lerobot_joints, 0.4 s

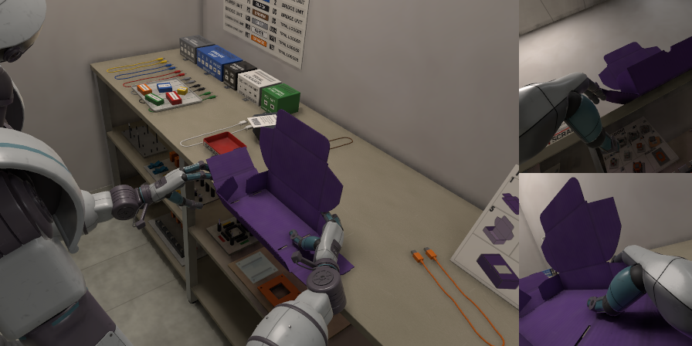R joints 38 31 -21 91 104 -31 -18, 759 -117 870, 16 88 -45, 90 5 43, 63, tips 40 20 153, 30 105 154, 6 103 155. L joints 5 23 -5 114 9 9 11, 621 214 845, 87 -24 -43, -42 11 -90, 100, tips 21 2 153, 30 -117 155, 6 -118 154. Torso joints 480. Base. Camera 68 -759 1697, 51 65 -57, 81 -58 6
{"right_j1.pos": 38.3, "right_j2.pos": 31.1, "right_j3.pos": -20.6, "right_j4.pos": 91.2, "right_j5.pos": 104.2, "right_j6.pos": -31.2, "right_j7.pos": -18.3, "right_grip.pos": 53, "right_thumb_x.pos": 39.6, "right_thumb_y.pos": 19.9, "right_thumb_z.pos": 153.0, "right_index_x.pos": 29.7, "right_index_y.pos": 104.6, "right_index_z.pos": 154.4, "right_middle_x.pos": 6.0, "right_middle_y.pos": 102.8, "right_middle_z.pos": 154.7, "left_j1.pos": 4.6, "left_j2.pos": 22.7, "left_j3.pos": -5.4, "left_j4.pos": 113.9, "left_j5.pos": 9.4, "left_j6.pos": 9.4, "left_j7.pos": 10.7, "left_grip.pos": 84, "left_thumb_x.pos": 20.9, "left_thumb_y.pos": 2.4, "left_thumb_z.pos": 152.7, "left_index_x.pos": 29.9, "left_index_y.pos": -116.9, "left_index_z.pos": 155.2, "left_middle_x.pos": 5.8, "left_middle_y.pos": -118.1, "left_middle_z.pos": 154.2, "t1.pos": 479.8, "forward.pos": 0.0, "left.pos": 0.0, "turn_left.pos": 0.0}

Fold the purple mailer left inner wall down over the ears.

{"right_j1.pos": 37.8, "right_j2.pos": 29.9, "right_j3.pos": -20.1, "right_j4.pos": 90.1, "right_j5.pos": 104.6, "right_j6.pos": -31.7, "right_j7.pos": -21.7, "right_grip.pos": 60, "right_thumb_x.pos": 21.0, "right_thumb_y.pos": 11.5, "right_thumb_z.pos": 153.4, "right_index_x.pos": 29.5, "right_index_y.pos": 101.4, "right_index_z.pos": 155.2, "right_middle_x.pos": 6.0, "right_middle_y.pos": 103.0, "right_middle_z.pos": 154.7, "left_j1.pos": 6.8, "left_j2.pos": 12.0, "left_j3.pos": -3.5, "left_j4.pos": 128.6, "left_j5.pos": 3.9, "left_j6.pos": -21.0, "left_j7.pos": 7.0, "left_grip.pos": 84, "left_thumb_x.pos": 21.0, "left_thumb_y.pos": 2.3, "left_thumb_z.pos": 152.7, "left_index_x.pos": 29.9, "left_index_y.pos": -118.9, "left_index_z.pos": 154.2, "left_middle_x.pos": 5.8, "left_middle_y.pos": -118.1, "left_middle_z.pos": 154.3, "t1.pos": 478.9, "forward.pos": -0.1, "left.pos": -0.1, "turn_left.pos": 0.0}
